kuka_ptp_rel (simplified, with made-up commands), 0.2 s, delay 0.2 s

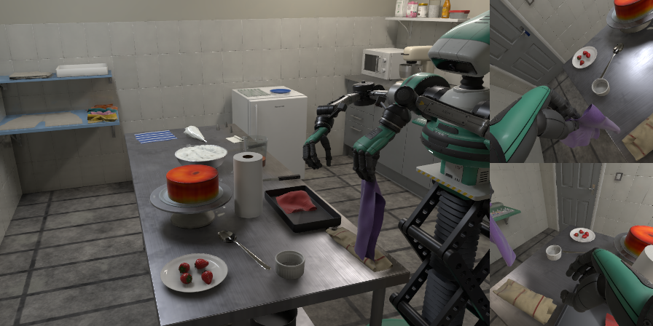R joints 37 84 -41 126 93 -38 34, 423 -180 1084, -8 56 -82, 98 21 5, 26, tips 15 26 124, 21 67 125, 4 67 125, -12 68 122, -28 70 109. L joints 96 55 -78 115 74 -85 54, 471 151 1171, -10 0 -99, -99 10 10, 0, tips 14 -39 125, 23 -50 126, 4 -50 126, -13 -47 122, -28 -49 110. Torso joints 351. Base. Camera 1100 1073 1594, -28 -90 -34, -95 30 -1

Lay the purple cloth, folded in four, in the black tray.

R: PTP_REL {A1 -0.74, A2 0.69, A3 -0.09, A4 -0.46, A5 2.00, A6 1.56, A7 -1.18}
R: GRIP(25.9)
L: PTP_REL {A1 -1.36, A2 1.79, A3 1.17, A4 -0.19, A5 3.38, A6 3.29, A7 -9.10}
L: GRIP(0.5)
